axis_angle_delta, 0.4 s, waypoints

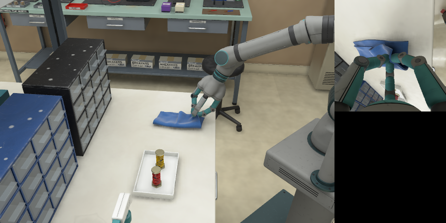R 483 247 44, 25 40 -88, -97 11 -22, 2, tips 0 -11 177, 10 5 177, -9 4 177. Camera -307 1006 818, 65 -50 -57, -61 -79 -1

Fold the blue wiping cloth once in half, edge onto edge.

position: -1.3 -0.9 1.7; rotation: 0.34 -0.33 -0.88 10.1; gripper: 0.0; thumb: 0.0 1.2 -0.7; index: -1.6 -0.9 -1.0; middle: 1.5 -0.8 -1.0
